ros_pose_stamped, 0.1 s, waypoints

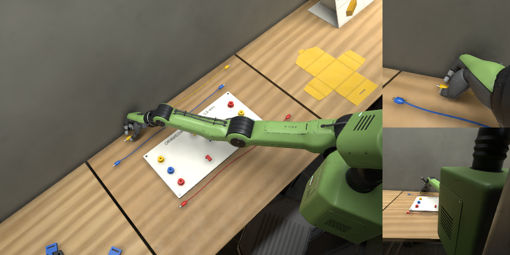R 815 -10 27, 28 51 -82, 90 -43 4, 11, tips 15 25 124, 16 60 124, 7 43 73, -10 40 66. Base. Camera 259 398 1104, 27 -43 -86, -90 -43 -6
pose: {position: {x: 0.8149, y: -0.0097, z: 0.0268}, orientation: {x: -0.802, y: -0.515, z: -0.266, w: 0.146}}
gripper: {position: 0.0112}
thumb: {thumb_x: 0.0151, thumb_y: 0.0251, thumb_z: 0.1244}
index: {index_x: 0.0158, index_y: 0.0598, index_z: 0.1240}
middle: {middle_x: 0.0067, middle_y: 0.0427, middle_z: 0.0730}
ring: {ring_x: -0.0099, ring_y: 0.0403, ring_z: 0.0665}
base: {forward: 0.0000, left: 0.0000, turn_left: 0.000}

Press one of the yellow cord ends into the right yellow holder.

pose: {position: {x: 0.8105, y: -0.0003, z: 0.0256}, orientation: {x: -0.802, y: -0.514, z: -0.257, w: 0.161}}
gripper: {position: 0.0214}
thumb: {thumb_x: 0.0151, thumb_y: 0.0271, thumb_z: 0.1244}
index: {index_x: 0.0137, index_y: 0.0828, index_z: 0.1255}
middle: {middle_x: 0.0067, middle_y: 0.0437, middle_z: 0.0750}
ring: {ring_x: -0.0099, ring_y: 0.0403, ring_z: 0.0666}
